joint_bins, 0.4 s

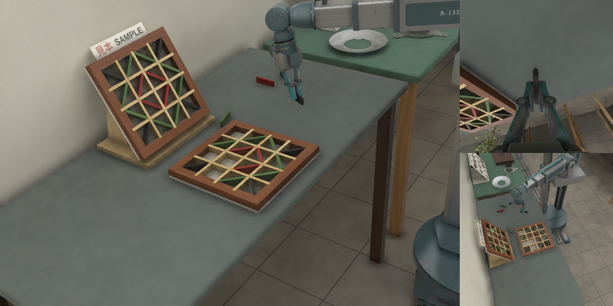R joints 67 86 85 85 10 -97 51, 313 -522 84, 7 25 -97, -89 45 5, 7. Torso joints 646. Camera 1592 309 910, -63 -54 -56, -61 79 -9

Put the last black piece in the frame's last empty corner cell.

111 127 158 158 141 143 179 0 128
